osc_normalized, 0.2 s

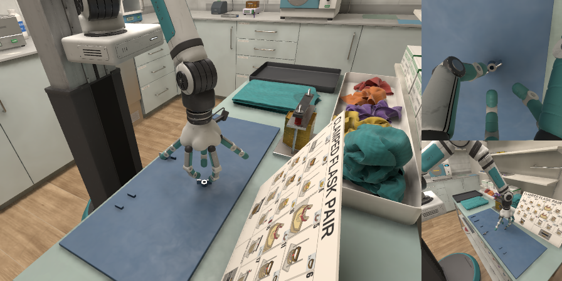R 525 -281 69, 0 0 -100, 30 -95 0, 43, tips 0 -24 146, 113 -37 129, 24 32 147, -14 20 146, -113 -36 129. Base. Camera 739 -759 496, -31 78 -54, 94 35 -4

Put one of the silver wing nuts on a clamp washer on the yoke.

[0.000, 0.000, 0.000, 0.000, 0.000, 0.000, 0.55, 0.000, 0.000, 0.000, 0.000, 0.000, 0.000, -0.025, -0.032, 0.004, 0.000, 0.000, 0.000, 0.000, 0.000, 0.000, 0.000, 0.000, 0.000]
